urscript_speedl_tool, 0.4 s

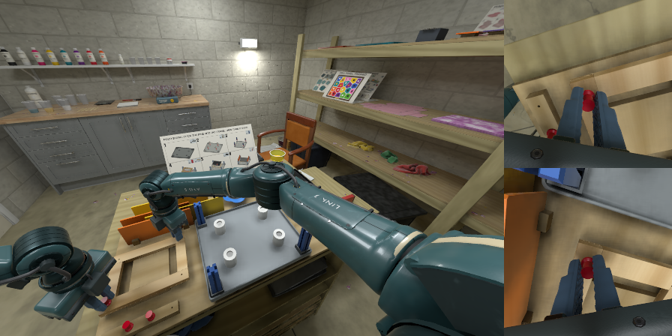R -244 479 342, 0 100 1, 81 0 -59, 13. L -351 479 164, 0 100 0, 10 0 99, 13. Base. Head -23 33. Camera 538, 0 54 84, 100 0 0

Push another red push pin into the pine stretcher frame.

speedl(in_tool([0.000, 0.000, 0.017, 0.00, 0.00, 0.00]), a=5) # right
rq_move(254) # right
speedl(in_tool([0.000, 0.000, 0.019, 0.00, 0.00, 0.00]), a=5) # left
rq_move(254) # left
set_base([0.000, 0.000, 0.000])
set_head([0.00, 0.00])
